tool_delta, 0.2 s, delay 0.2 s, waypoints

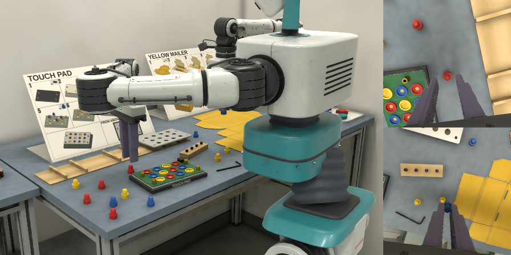R 109 378 1412, 0 100 0, 63 0 77, 12. L -183 478 1222, 1 100 0, -61 0 79, 34. Base. Camera 1354, 0 30 95, 100 0 0

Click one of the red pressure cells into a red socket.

R500500500500500500488 L501500515499501500494 B500500500
